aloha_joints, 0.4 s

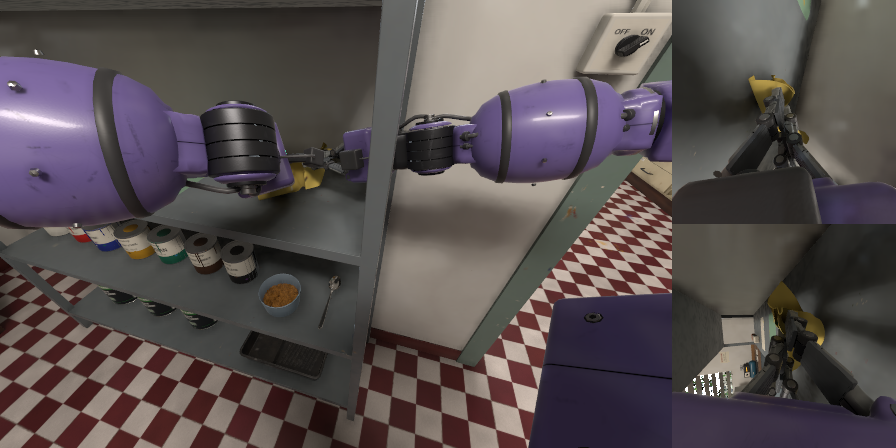R joints 80 108 -54 123 23 -17 -3, 688 -261 997, 87 36 -34, -35 -1 -93, 0. L joints 134 45 -85 112 -139 72 12, 676 -150 1001, 80 -29 -53, 56 2 83, 0. Torso joints 294. Camera 214 -42 1231, 68 -38 -62, -48 -87 0
[2.335, 0.788, -1.486, 1.950, -2.419, 1.265, 0.201, 0.00, 1.403, 1.893, -0.935, 2.153, 0.406, -0.299, -0.054, 0.00, 0.294]

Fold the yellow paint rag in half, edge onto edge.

[2.345, 0.795, -1.485, 1.911, -2.401, 1.239, 0.148, 0.00, 1.133, 1.839, -0.721, 2.115, -0.244, -0.307, 0.407, 0.00, 0.293]
